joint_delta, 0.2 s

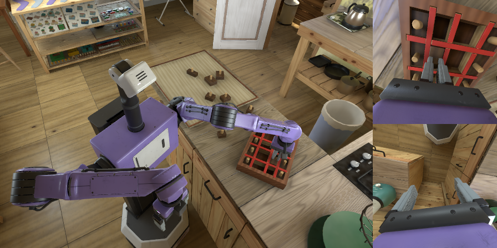R joints 170 31 41 106 4 -107 77, 392 -160 336, 0 0 -100, 0 100 0, 94. L joints 123 -10 -48 84 71 -75 72, 533 445 82, 0 0 -100, -98 -21 0, 14. Torso joints 760. Base. Camera 600 -337 1067, -42 50 -75, 77 64 0

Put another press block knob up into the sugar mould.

L492501504503501514491495 B500500500
